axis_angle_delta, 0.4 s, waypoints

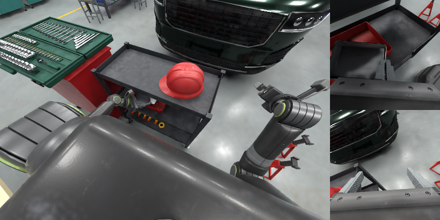R 571 -238 936, 86 -7 -51, -22 -95 -23, 110. L 435 361 635, 56 -46 -68, -66 -75 -4, 2. Camera 114 31 1303, 45 22 -86, 44 -90 0

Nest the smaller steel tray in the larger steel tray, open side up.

right position: 0.0 0.0 0.0
left position: 10.9 -0.1 -4.3; rotation: -0.09 -0.27 0.96 29.6; gripper: 0.0
